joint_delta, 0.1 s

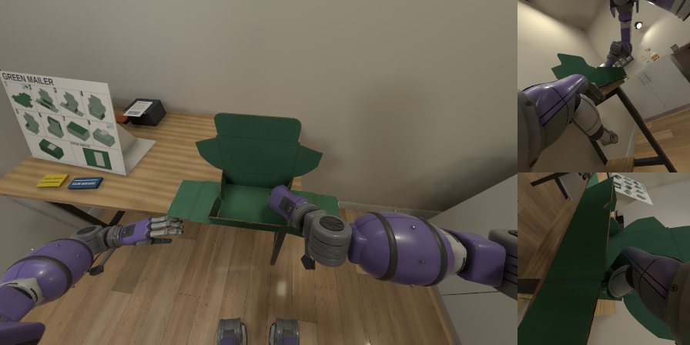R joints 64 49 -86 132 -16 -64 24, 427 -82 842, 66 -26 -71, 46 88 10, 0, tips 11 47 121, 16 57 127, 7 45 63, -10 43 56. L joints 32 48 -31 52 149 -89 -130, 344 278 737, 16 -74 -65, -13 64 -76, 75, tips 15 -2 124, 21 -92 126, 4 -91 125, -13 -92 121. Torso joints 430. Base. Head 0 52. Camera 162 0 1306, 62 0 -79, 0 -100 0

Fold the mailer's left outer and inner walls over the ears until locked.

R498498497494502500499500t508533480i511452469m500500500r500500500 L494485525491449502506499t500500500i500500500m500500500r500500500 T502 B500500500 E500500
